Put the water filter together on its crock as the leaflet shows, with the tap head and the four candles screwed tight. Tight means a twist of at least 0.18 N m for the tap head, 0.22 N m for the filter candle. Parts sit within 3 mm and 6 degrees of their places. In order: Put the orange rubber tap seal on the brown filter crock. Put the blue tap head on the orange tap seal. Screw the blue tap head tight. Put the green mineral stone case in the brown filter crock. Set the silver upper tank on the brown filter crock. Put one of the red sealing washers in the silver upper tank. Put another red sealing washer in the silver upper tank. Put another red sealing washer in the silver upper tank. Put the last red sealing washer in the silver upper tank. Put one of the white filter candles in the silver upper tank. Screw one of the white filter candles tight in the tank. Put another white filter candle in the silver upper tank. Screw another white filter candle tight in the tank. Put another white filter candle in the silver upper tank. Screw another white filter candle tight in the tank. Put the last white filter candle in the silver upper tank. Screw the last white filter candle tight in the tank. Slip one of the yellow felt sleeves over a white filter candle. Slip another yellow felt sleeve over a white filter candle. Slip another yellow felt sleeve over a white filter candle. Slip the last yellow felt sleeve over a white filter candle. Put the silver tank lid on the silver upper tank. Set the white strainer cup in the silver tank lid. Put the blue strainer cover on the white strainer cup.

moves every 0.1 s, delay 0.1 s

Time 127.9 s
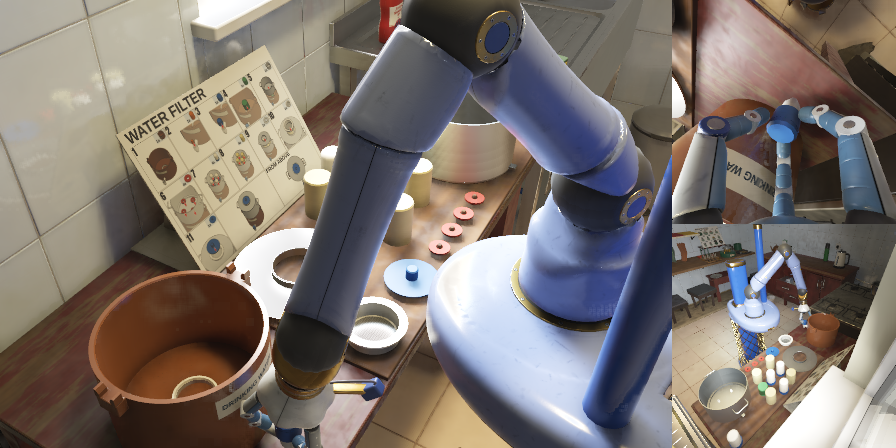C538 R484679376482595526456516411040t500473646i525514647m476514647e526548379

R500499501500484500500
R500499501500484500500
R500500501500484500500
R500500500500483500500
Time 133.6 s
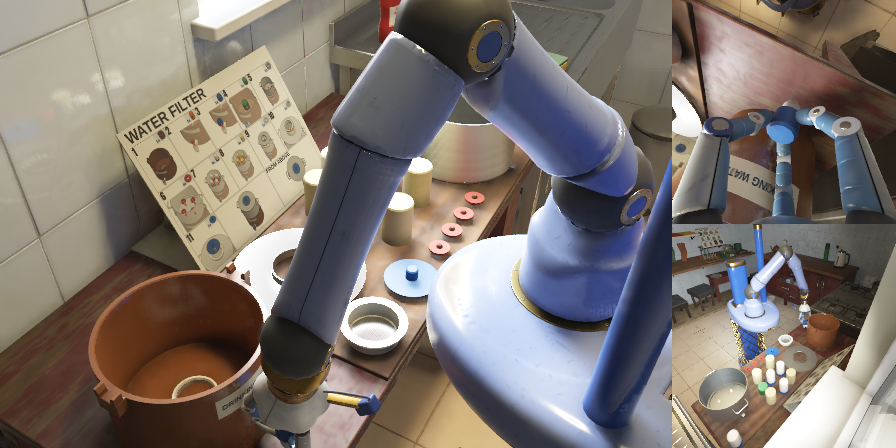C538 R484680376490595529436516425034t500476646i522512646m478512647e525549379

Ri501501500
Rt500498499
Ri501501499
Rt500500499
hold
Rt500499501i500501501m499501500
R500500500500496500500i500501501
R500499500500491500500
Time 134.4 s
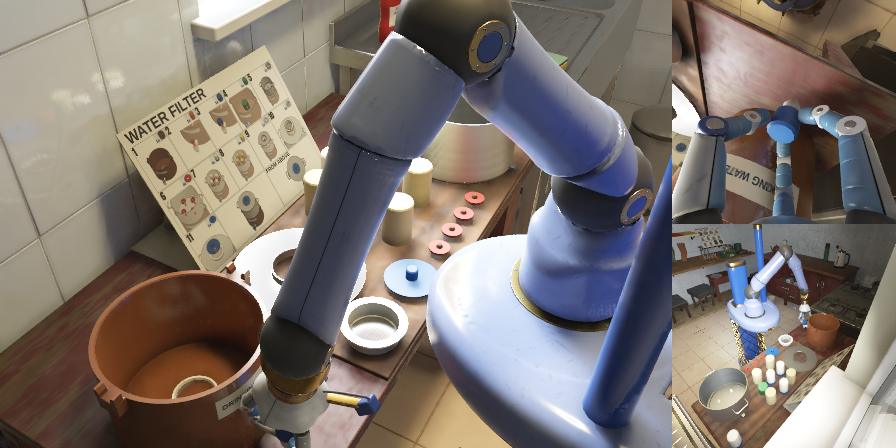C538 R484680376490595529437516425038t500473646i524513646m476513647e525549379

R501499500500487500500t500499500
R501499501500485500500i501500500
R501500501499484500500
R500500500499483500500
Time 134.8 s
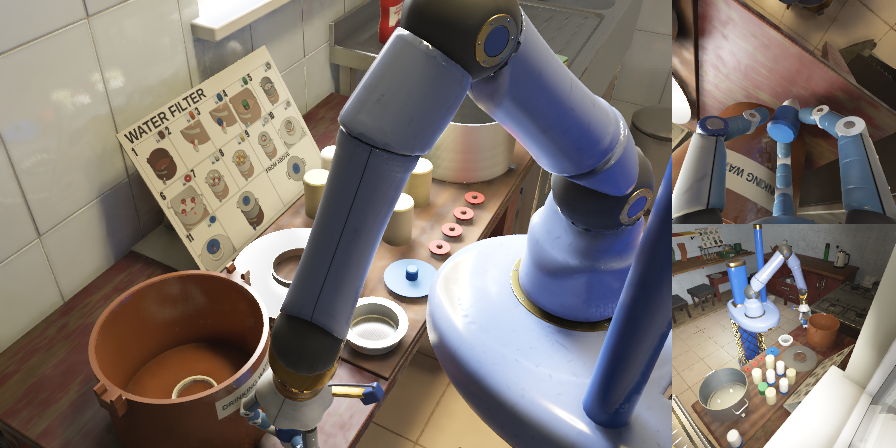C538 R484679376485595527451517414040t500472646i524514646m476514647e526548379

R500499501500483500500
R501499501500484500500
R501500500500484500500
R501500500500483500500
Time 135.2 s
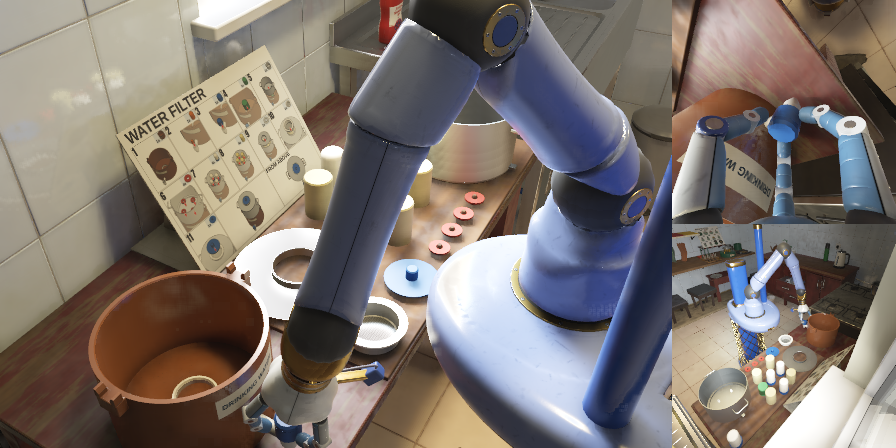C538 R484679377478595522474516405041t500472646i525514647m476514647e528546380

R500500501500483500500
R500500501500484500500
R500499501500484501500
R500499501500484501500
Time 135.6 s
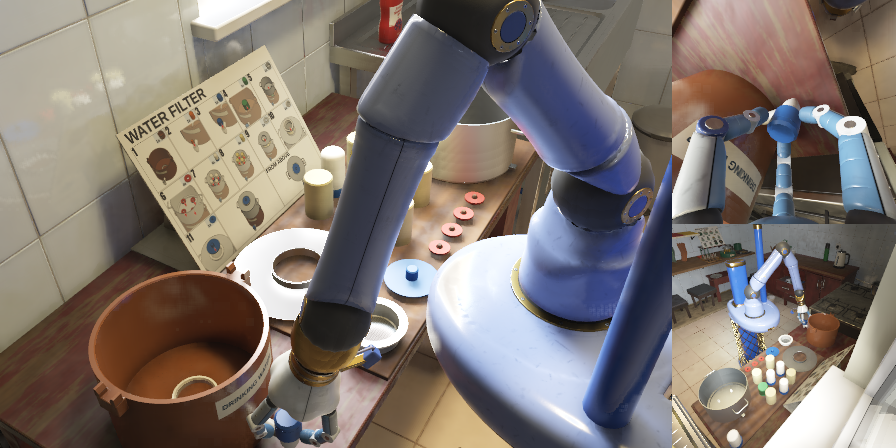C538 R484679377474595516499516401041t500472646i525514647m476514647e529545380

R501499501500484500500
R501500501500484500500
R501500501500484500500e514504475
R501500501500483500500e518508465
